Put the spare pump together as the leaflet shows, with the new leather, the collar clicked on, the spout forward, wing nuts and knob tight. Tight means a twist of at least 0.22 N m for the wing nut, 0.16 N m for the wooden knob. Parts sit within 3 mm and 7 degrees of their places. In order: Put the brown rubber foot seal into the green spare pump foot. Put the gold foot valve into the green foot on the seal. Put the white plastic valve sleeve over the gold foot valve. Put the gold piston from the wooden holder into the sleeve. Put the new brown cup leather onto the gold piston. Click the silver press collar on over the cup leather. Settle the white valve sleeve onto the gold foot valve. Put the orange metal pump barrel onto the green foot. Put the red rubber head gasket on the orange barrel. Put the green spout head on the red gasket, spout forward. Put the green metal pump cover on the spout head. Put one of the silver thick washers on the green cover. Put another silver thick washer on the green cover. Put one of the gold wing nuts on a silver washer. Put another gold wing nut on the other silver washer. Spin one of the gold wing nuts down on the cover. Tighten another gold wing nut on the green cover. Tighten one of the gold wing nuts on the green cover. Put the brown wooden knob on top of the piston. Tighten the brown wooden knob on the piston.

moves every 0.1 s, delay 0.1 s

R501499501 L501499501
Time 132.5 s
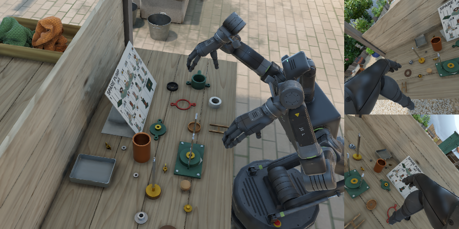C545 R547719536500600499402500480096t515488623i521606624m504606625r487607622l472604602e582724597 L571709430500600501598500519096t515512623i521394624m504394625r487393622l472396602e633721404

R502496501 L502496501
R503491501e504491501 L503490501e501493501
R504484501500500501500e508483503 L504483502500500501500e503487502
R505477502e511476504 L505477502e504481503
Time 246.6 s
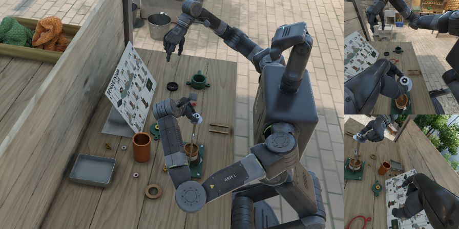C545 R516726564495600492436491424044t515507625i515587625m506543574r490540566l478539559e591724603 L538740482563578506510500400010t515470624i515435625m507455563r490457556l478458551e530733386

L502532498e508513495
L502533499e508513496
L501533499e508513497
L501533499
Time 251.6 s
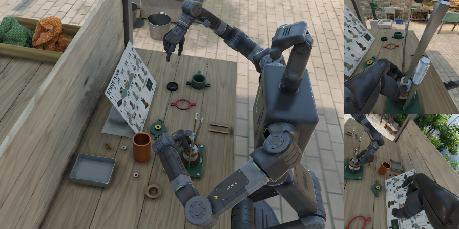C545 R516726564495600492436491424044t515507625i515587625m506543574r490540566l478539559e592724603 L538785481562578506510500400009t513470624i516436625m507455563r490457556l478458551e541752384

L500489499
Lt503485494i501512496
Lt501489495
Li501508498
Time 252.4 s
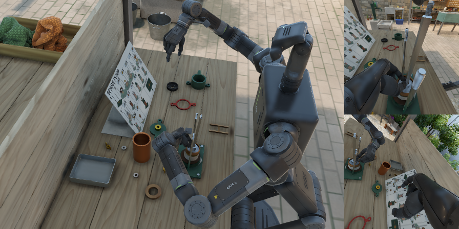C545 R516726564495600492436491424044t515507625i515587625m506543574r490540566l478539559e592724603 L538782481563578507510500400000t515461623i516443625m507457572r490460564l479461557e540750384

Lt500496500i500504500
Lt500496500i501506500
L501502498t501495498i501505498
L501504498t501493497i501507497m500500498r500500498l500500498
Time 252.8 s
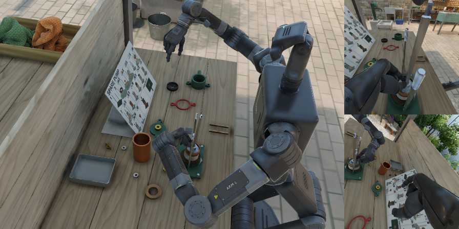C545 R516726564495600492436491424044t515507625i515587625m506543574r490540566l478539559e592724603 L538782481563578507510500400000t515459625i516446626m507456574r490459566l479461559e540750384

L501506498m500500497r500500497
L502508498m500500497l500500498
L502510498m500500497r500500498l500499498
L502512497
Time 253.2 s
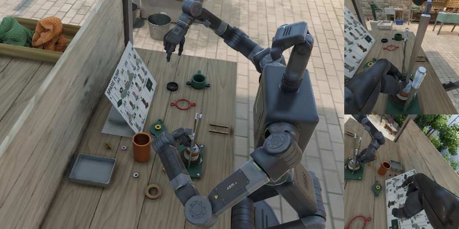C545 R516726564495600492436491424044t515507625i515587625m506543574r490540566l478539559e592724603 L538782482563578507510501400000t515459624i517446625m507456572r490459563l479461557e540751384

L502515497
L502517497
L502519497t500490497i500506498m500500499r500500499
L502521496t501488496i501507497l501500499
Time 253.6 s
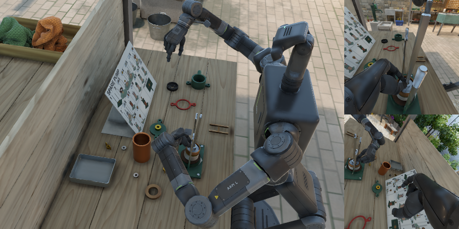C545 R516726564495600492436491424044t515507625i515587625m506543574r490540566l478539559e592724603 L538783482563577508510502401000t516461624i517448625m507456570r490459562l478460556e540751384

L502524496t501487496i501508497m500500498r500499498
L502525496t500486495i501509496l500500498
Lt500484494i501510496m500500498r499499498
L498500500500500500500
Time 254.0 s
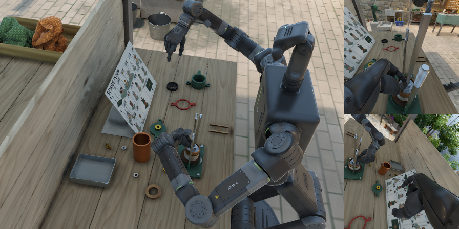C545 R517726564495600492436491424044t515507625i515587625m506543574r490540566l478539559e592724603 L538783482563577508510503401000t517462625i518448624m507456568r490458560l479460554e540751385

Lt500482493i501512495m500500498l500499499
hold
Li501512495r500500498
Lt501484494i502514494m500499499l501500499
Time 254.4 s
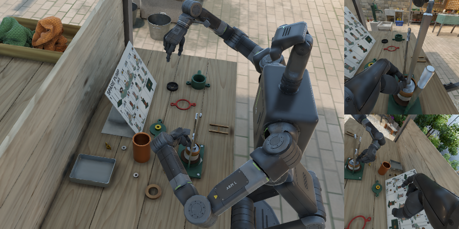C545 R516726564495600492436491424044t515507625i515587625m506543574r490540566l478539559e592724603 L537783482563577508510502401000t516458624i518449624m507456566r490458559l478459553e540752385

Lt501483493m500499499r500499498
L501501499t502485494i502512494r500499500
L500501499t501498498i499501498m500501503r500500502l500500502
L499501499t500513501i498487501m500501507r500501504l500501503
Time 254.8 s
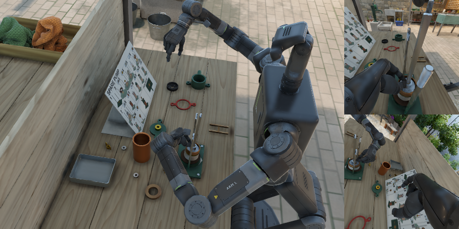C545 R516726564495600492436491424044t515507625i515587625m506543574r490540566l478539559e592724603 L537783482563577508510502401000t516458624i518448624m507455565r490458558l479459552e540752385

L498501499t499520501i498481501m500501507r500502507l500501506
Lm499500505l500501505
Lr500501503
L500498499t500503500m500500502r500500502
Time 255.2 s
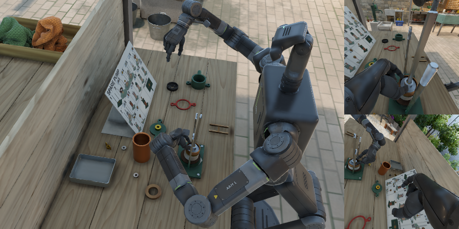C545 R516726564495600492436491424044t515507625i515587625m506543574r490540566l478539559e592724603 L536783482563577508510502401016t515475624i516431625m507457572r490460564l478460558e540752385

hold
Lm500500501
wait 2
L504501499
L507503499499500500500
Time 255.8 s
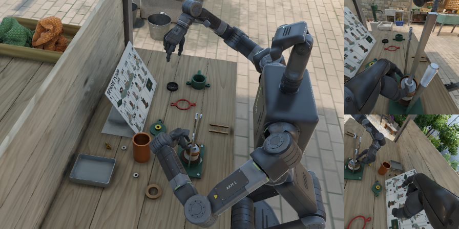C545 R516726564495600492436491424044t515507625i515587625m506543574r490540566l478539559e592724603 L536783482563577508510502401020t515478624i515429625m506457574r490460566l478460559e540752385

L508504499499500501500
L508503499499501501500
L509503499499501501500
L508502499
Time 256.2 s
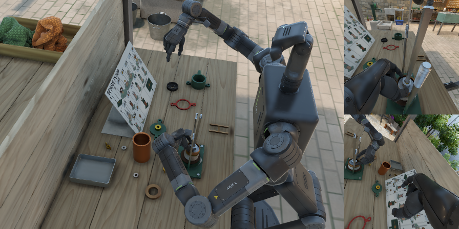C545 R516726564495600492436491424044t515507625i515587625m506543574r490540566l478539559e592724603 L538785482562578507509501400020t515478624i515429625m506457574r490460566l478460559e541752384

L505501499
hold
hold
hold
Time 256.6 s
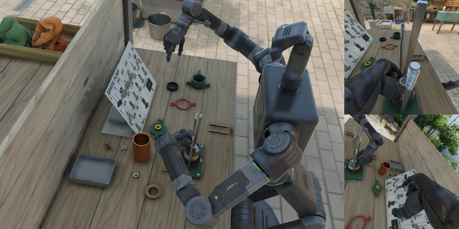C545 R516726564495600492436491424044t515507625i515587625m506543574r490540566l478539559e592724603 L540785482562578506509500400020t515478624i515429625m506457574r490460566l478460559e541753384

Lt500495500i500504500
hold
Lt500495500
Lt500495500i500504500
Lt500501500
Lt500499500i499500500
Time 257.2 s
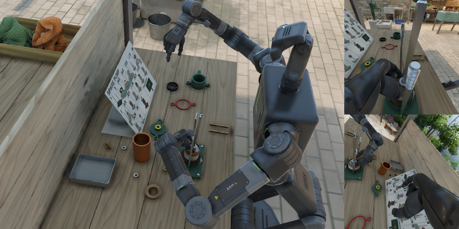C545 R516726564495600492436491424044t515507625i515587625m506543574r490540566l478539559e592724603 L540785482562578506509501400014t515473625i515432625m506457574r490460566l478460559e541753384

Lt501492498i501506499m500500499r500500499
Lt502484495i502513496m500500497r500500497l501500498
Lt502480494i503517495
Lm500500497r500500497l501499497
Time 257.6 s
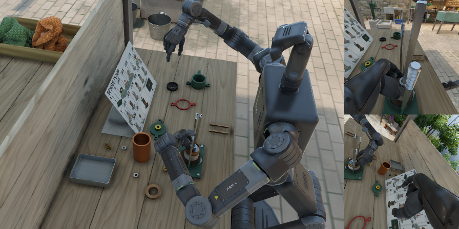C545 R516726564495600492436491424044t515507625i515587625m506543574r490540566l478539559e592724603 L540785482562578506509500400012t515472624i516433625m506456573r490460565l478460559e541753384

Li502517495m500500497r500500497
R501499499 L501499499m500500497l501500498
Lm500500497r500500497l500500498
hold
Lt501487497i501512497m500500497r500499497l500500498
Lt501492498i501507498m500500497r500499497l500499498
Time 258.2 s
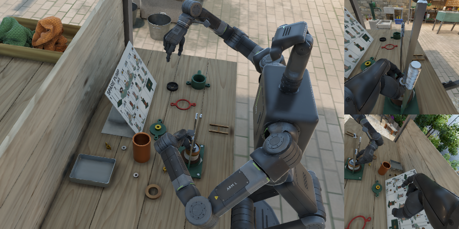C545 R516726564495600492436491424044t515507625i515587625m506543574r490540566l478539559e592724603 L540786482562578506509501400011t515471624i516434625m506456567r490460560l479460554e541753384

Lm500500497l500499498
Lm500499498r500499498l500499498
hold
hold
Lm500499499r499498499
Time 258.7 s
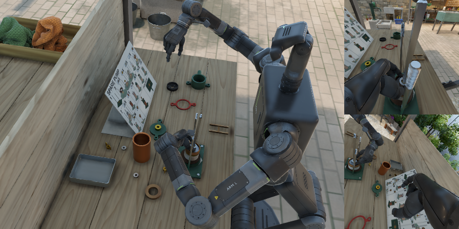C545 R516726564495600492436491424044t515507625i515587625m506543574r490540566l478539559e592724603 L540786482562578506509500400013t515472624i516433625m506455563r490457556l478458551e541753384

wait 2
L501498499
L501497499
L501496499
L500496499t501491498i501509498
L500496499t502489497i501511497
Lt502487497i501513497
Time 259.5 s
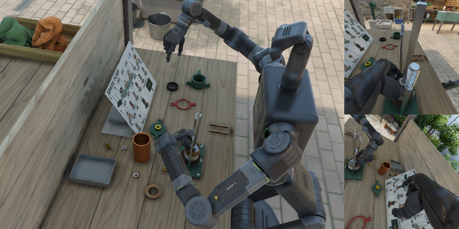C545 R516726564495600492436491424044t515507625i515587625m506543574r490540566l478539559e592724603 L540785482562578506509500400013t514471624i515433625m506455563r489457556l478458551e541752384

Lt503485496i502514496
Lt503484495i502515495
Lt503482495i503517495
Lt502491498i502509498
Lt500501500i500499500
